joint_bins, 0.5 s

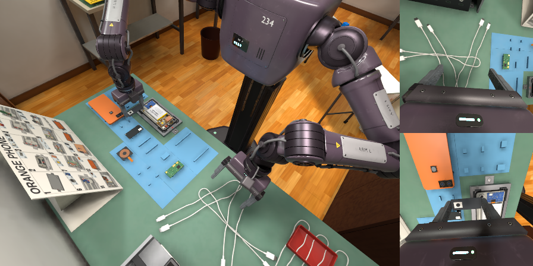R joints 100 58 -120 107 -68 -1 46, 439 -289 53, 0 0 -100, -100 -2 0, 71. L joints 32 61 -31 126 -84 -29 134, 451 223 125, 39 -15 -91, -3 -99 15, 110. Torso joints 746. Base. Camera 676 269 719, -43 -35 -83, -69 72 6

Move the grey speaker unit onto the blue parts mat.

112 98 129 79 140 140 113 143 127 129 128 129 129 127 128 255 129 128 128 128
